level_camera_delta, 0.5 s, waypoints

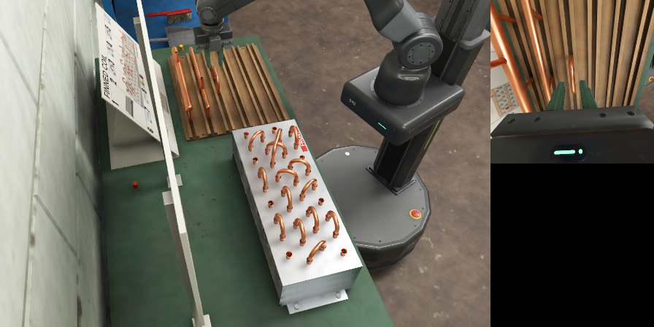R -89 828 1065, 1 100 -1, 97 0 25, 26. Base. Camera 926, 1 78 62, 100 -1 0

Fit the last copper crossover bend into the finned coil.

R501525499501500501500 B500500500
